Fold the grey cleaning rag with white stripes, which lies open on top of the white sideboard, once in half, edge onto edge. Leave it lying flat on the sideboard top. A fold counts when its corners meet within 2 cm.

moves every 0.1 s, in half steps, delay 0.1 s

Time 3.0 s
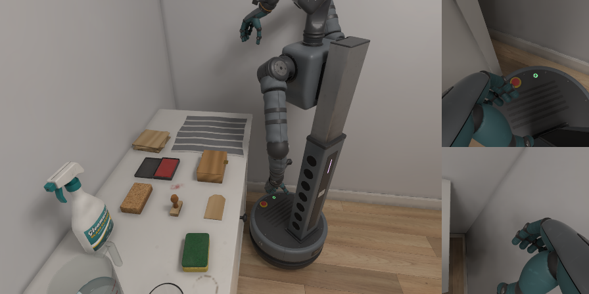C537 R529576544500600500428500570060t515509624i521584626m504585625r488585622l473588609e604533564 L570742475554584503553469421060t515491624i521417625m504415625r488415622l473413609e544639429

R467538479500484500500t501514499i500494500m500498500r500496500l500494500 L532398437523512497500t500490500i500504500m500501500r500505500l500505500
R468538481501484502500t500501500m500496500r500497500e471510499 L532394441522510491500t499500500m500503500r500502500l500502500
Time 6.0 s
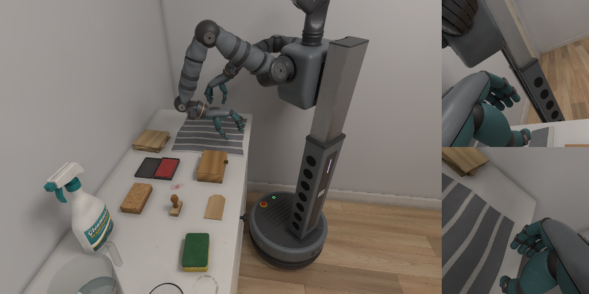C537 R489638521501600500402500519044t515517624i521576625m504576625r488577622l472579609e563585564 L504639454543590489410541482044t515482625i521424625m504424625r488423622l473421609e488548458

R491530493e495536489 L426528509519528542500
R492526492500498500500 L436524507515524537500
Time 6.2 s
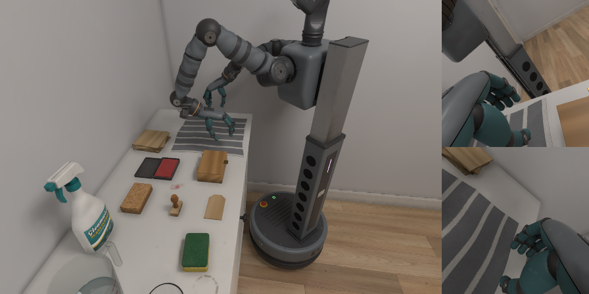C537 R488642521500600500401500517044t515517624i521576625m504576625r488577622l472579609e563590563 L494642456527596493404526496044t515482625i521424625m504424625r488423622l473421609e489547458

R495520493500498500500 L448520504510520530500
R496516495e499522492 L456516503509516527500
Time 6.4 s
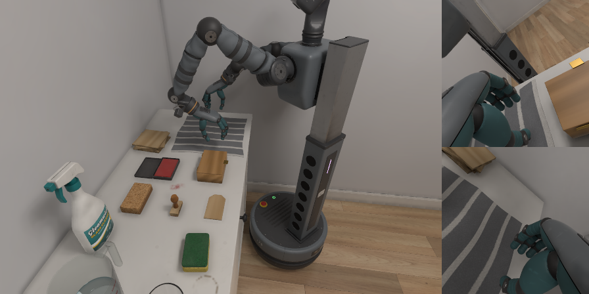C537 R487644520500600500401500516044t515517624i521576625m504576625r488577622l472579609e562592562 L486645457514599496401514505044t515482625i521424625m504424625r488423622l473421609e489546458

R497512497498498501500e499524492 L467510503507514521500
R499510498e500520494 L478506500504510514500
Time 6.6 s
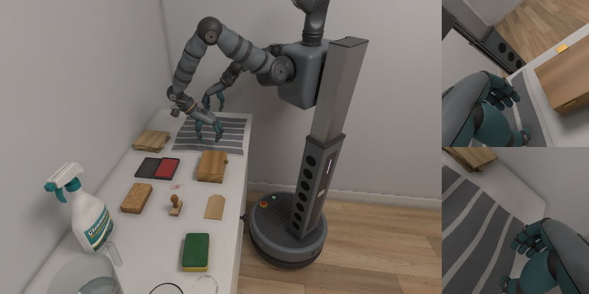C537 R486646519500600500401500515044t515517624i521576625m504576625r488577622l472579609e562596561 L480647457503600499401503513044t515482625i521424625m504424625r488423622l473421609e490546457

R502504499e498510494 L491502499
Re498504496 L500500500
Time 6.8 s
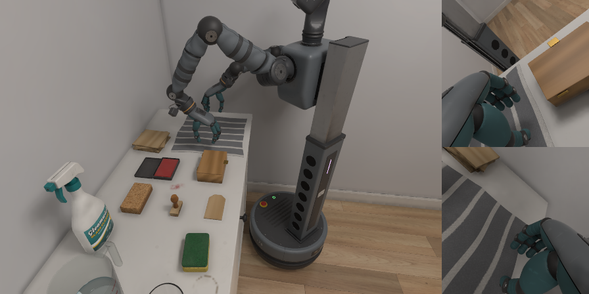C537 R486647519500600499401500515044t515517624i521576625m504576625r488577622l472579609e562597560 L479647457501600500401501515044t515482625i521424625m504424625r488423622l473421609e490546457

hold
hold
hold
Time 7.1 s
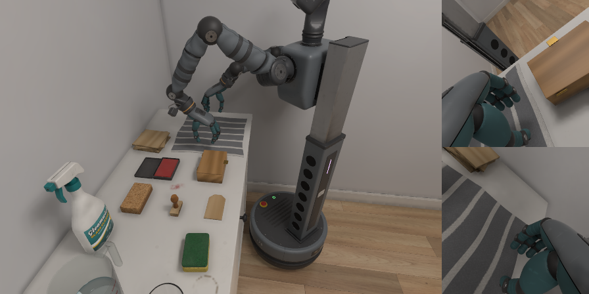C537 R486647519500600500401500515044t515517624i521576625m504576625r488577622l472579609e562597560 L479647457500600500401500515044t515482625i521424625m504424625r488423622l473421609e490546457

hold
L506498498
R506498500 L508498499
L506498500501500502500
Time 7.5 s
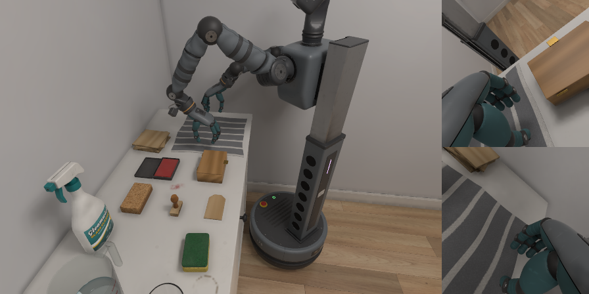C537 R486647519500600500401500515044t515517624i521576625m504576625r488577622l472579609e562597560 L479647457501600500401501514044t515482625i521424625m504424625r488423622l473421609e490546457

hold
hold
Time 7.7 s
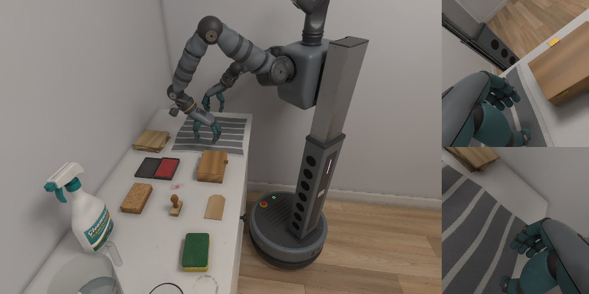C537 R486647519500600500401500515044t515517624i521576625m504576625r488577622l472579609e562597561 L479647457500600500401500514044t515482625i521424625m504424625r488423622l473421609e490545457

R502516506 L502516506
R502534510e506530498 L503534512
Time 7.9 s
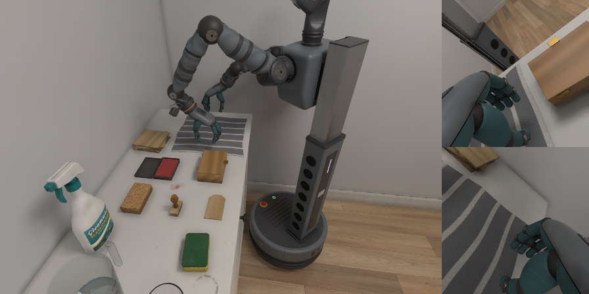C537 R486647519500600500401500515044t515517624i521576625m504576625r488577622l472579609e562597561 L479647457500600500401500514044t515482625i521424625m504424625r488423622l473421609e490545457

R502542510500498500500e509544496 L503542512
R502540506e505538491 L503540507
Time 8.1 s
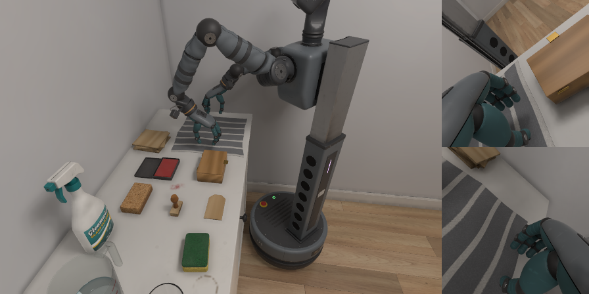C537 R486651520500600500401500515044t515517624i521576625m504576625r488577622l472579609e563600561 L479651458500600500401500514044t515482625i521424625m504424625r488423622l473421609e488548457

R503530503e503526492 L503530503
R504520500e503522492 L504520498
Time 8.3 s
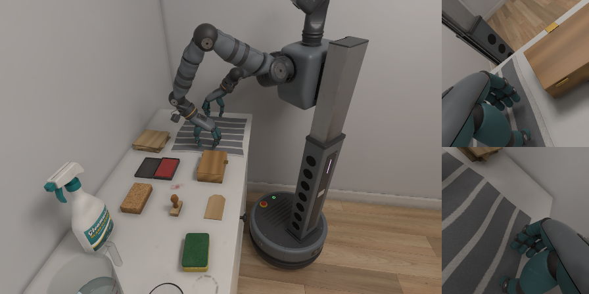C537 R486656521500600500401500514044t515517624i521576625m504576625r488577622l472579609e564605560 L479657460500600500401500514044t515482625i521424625m504424625r488423622l473421609e485552457

R504510498
L502502499
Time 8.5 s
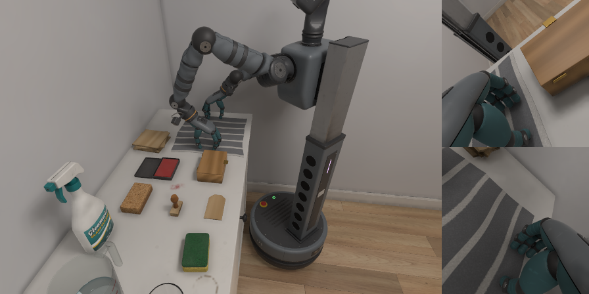C537 R486658521500600500401500514044t515517624i521576625m504576625r488577622l472579609e564607560 L479658460500600500401500514044t514483625i521424625m504424625r488423622l473421609e485553457

Lm500499500
hold
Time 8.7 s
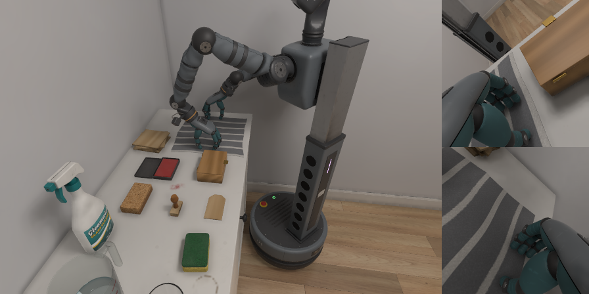C537 R486658521500600500401500514044t515517624i521576625m504576625r488577622l472579609e564607560 L479658460500600500401500514044t514483625i521424625m504424625r488423622l473421609e485553457

Rt500503500i500497500m500498500r500497500l500498500 Lt501496499i500502500m500503500r500503500l500503500
Rt500505500i500495500m500495500r500495500l500495500 Lt501494500i500504500m500505500r500505500l500505500
R504502500i500495500r500495500 Lr500505500l500505500
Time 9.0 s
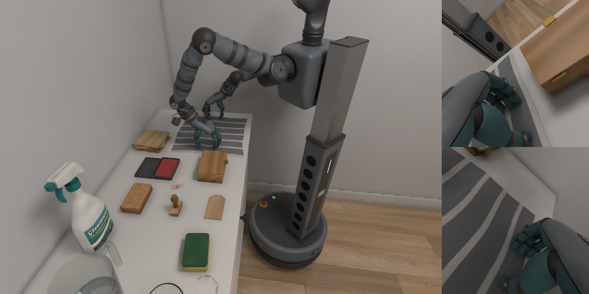C537 R486658521500600500401500514040t515519624i521574625m504574625r488575622l472577609e564607560 L479658459500600500401500514040t515480624i521425625m504426625r488425622l473424609e485553457

R504504500t500504500i500495500m500495500r500495500l500495500 Lt500496500i500504500m500505500r500505500l500505500
Rt500504500i500495500m500495500r500495500l500495500 Lt500496500i500504500m500505500r500505500l500505500
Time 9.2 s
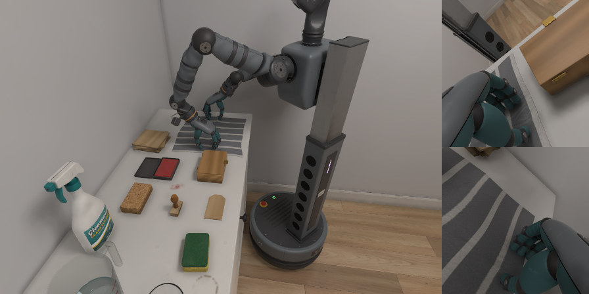C537 R486658521500600500401500514036t515521624i521572625m504572625r488572622l472574609e564607560 L479658460500600500401500514036t515478625i521427625m504428625r488428622l473426609e485553457

Ri500495500r500495500l500495500 Lt500495500i500504500r500505500l500505500
Rt500504500i500495500m500496500r500495500l500495500 Li500504500m500504500r500505500l500505500
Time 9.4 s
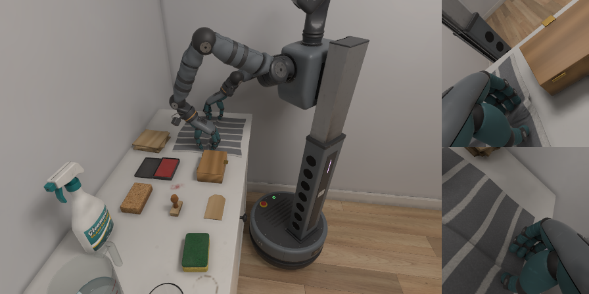C537 R486658521500600500401500514031t515522624i521569625m504569625r488569622l472571609e564607560 L479658459500600500401500514032t515477624i521429625m504431625r488431622l472429609e485553457

Rt500504500i500495500m500496500r500495500l500495500 Lt500495500i500504500m500504500r500505500l500505500
Rt500504500i500495500m500496500r500495500l500495500 Lt500495500i500504500m500504500r500505500l500505500
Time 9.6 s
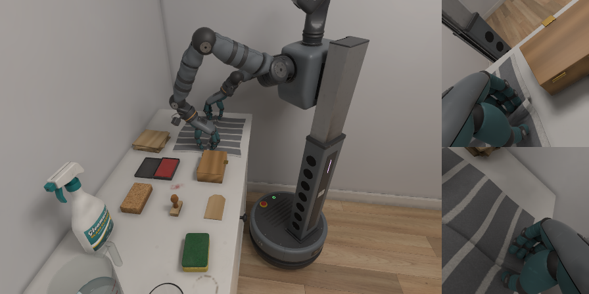C537 R486658521500600500401500514027t515524624i521566625m504567625r488566622l472568609e564607560 L479658460500600500401500514028t515475625i521431625m504433625r488434622l472432609e485553457

Rt500504500i500495500m500496500r500495500l500495500 Lt500494499i500504500m500505500r500505500l500505500
Rt500504500i500495500m500496500r500495500l500495500 Lt501494499i500504500m500505500r500505500l500505500
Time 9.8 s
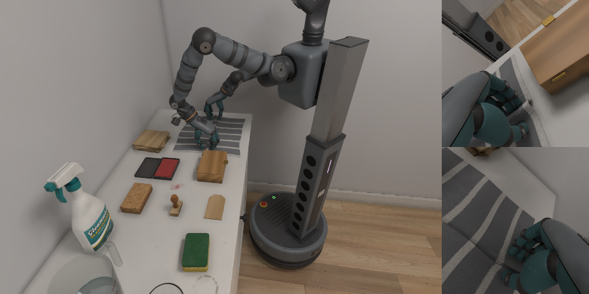C537 R486658521500600500401500514023t515526624i521563625m504564625r488563622l472565609e564607560 L479658460500600500401500514024t514473625i521434625m504436625r488437622l472436609e485553457

Rt500505500i500495500m500496500r500495500l500495500 Lt501494500i500504500m500505500r500505500l500505500
Rt500505500i500495500m500496500r500495500l500494500 Li500504500m500505500r500505500l500505500
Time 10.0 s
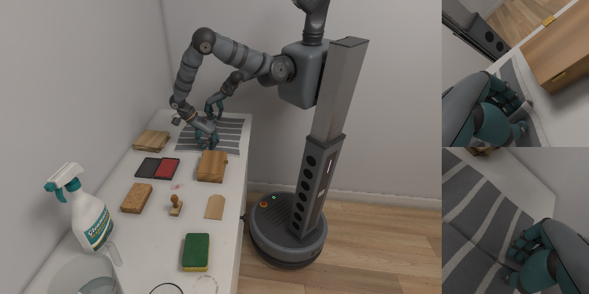C537 R486658521500600500401500514017t515529624i521560626m504561625r488559622l472561609e564607560 L479658459500600500401500514015t515469624i521437625m504440625r488441622l472439609e485553457

Rt500505500i500494500m500496500r500494500l500494500 Lt500497500i500504500m500504500r500505500l500505500
Rt500505500i500494500m500496500r500494500l501494500 Lt500495500i500504500m500505500r500505500l500505500
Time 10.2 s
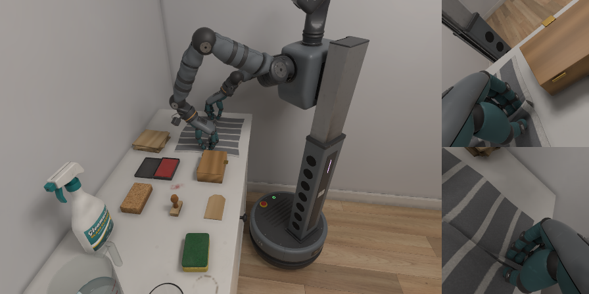C537 R486658521500600500401500514013t515531624i521558626m504559625r488557622l472558609e564607560 L479658460500600500401500514012t515468625i521439625m504442625r488443622l472442609e485553457

Rt499505500i500494500m500496500r500494500l501494500 Lt500495500i500504500m500505500r500505500l500505500
Rt499505500i500494499m500495500r500494500l500494500 Lt500495500i500504500m500505500r500505500l500505500
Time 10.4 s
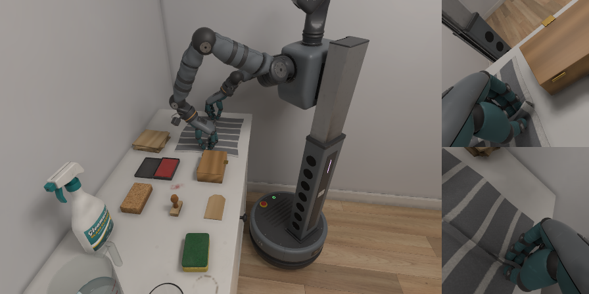C537 R486658521500600500401500514008t516533625i521554626m504557625r488553622l472555609e564607560 L479658460500600500401500515008t515466625i521441625m504444625r488446622l472445609e485553457

Rt499507499i500493498m500495500r500495500l500495500 Lt500494500i500504500m500505500r500506500l501505500
Rt500503499i500496499m500495500 L506502500t500493499i500504500m500505500l501504500
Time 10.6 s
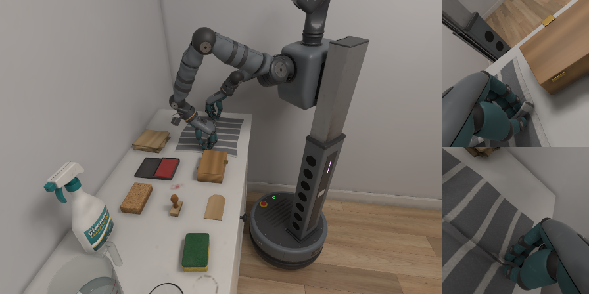C537 R486658521500600499401500514006t515533625i521554626m504554625r487550622l472551610e564607560 L479658460499600500401499515004t515464625i521444625m504447625r488449622l472448609e485553457

R504504500m500495500 Lt500493499i500504500m500505500
Rm500495500 Lt500492499i500504500m500504500
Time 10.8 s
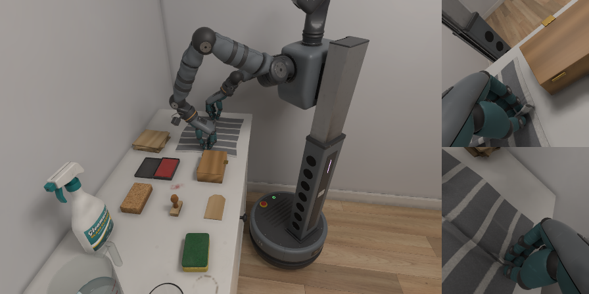C537 R486658521500600499401500514005t515533625i522553626m504551625r488548622l472549610e564607560 L479658460499600500401499515000t515462625i521446625m504450626r487452622l473450609e485553457

Rt500510498i499493498m500499499 Lt500495500i500505500
Rt502524492i498487495m500497497 Lt501497499i500505499m500501499
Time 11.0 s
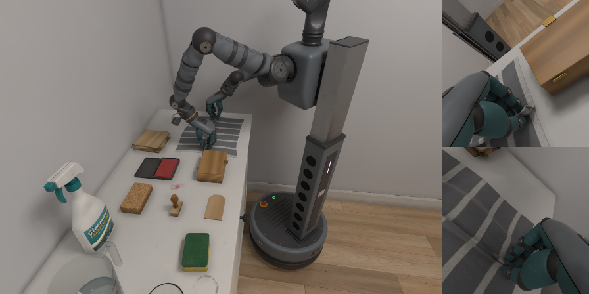C537 R486658521500600500401500514004t515532625i522553626m504549626r488547622l472549609e564607560 L479658460500600500401500515000t514462626i521447626m504451626r488453622l473451609e485553457

Rt504535485i498480491m501494495 Lt501495498i500505499m500502499
R503504501t505536483i498478490m501493496 L502502499t502481494i499508497m501506498
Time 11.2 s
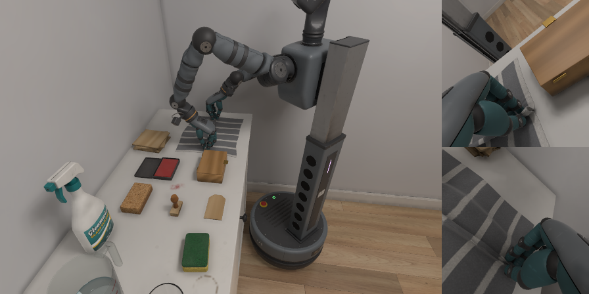C537 R486658521500600500401500514000t514538624i520552626m504550625r488547622l472549609e564607560 L479658460500600500401500514000t515463626i521449626m504451626r488453622l473451609e485553457

Lt503469487i499514494m501509496
Lt505460481i498519491m501512494
